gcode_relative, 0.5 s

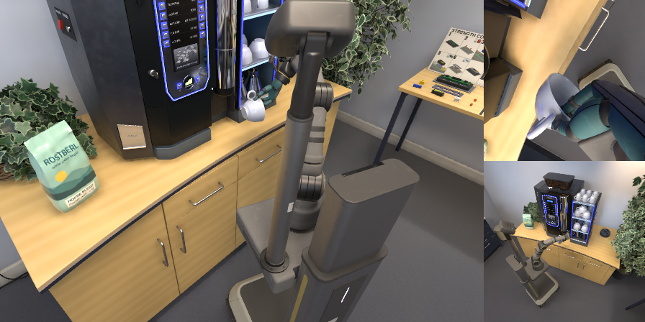R 462 -14 1082, -6 96 -26, 3 -25 -97, 0, tips 13 32 104, 17 43 105, 4 45 104. Base. Camera -487 480 1667, 69 -33 -64, -40 -92 3

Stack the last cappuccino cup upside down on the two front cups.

G91 G1 X50.5 Y-52.5 Z32.0 A28.3 B-0.2 C-27.7 S0.4
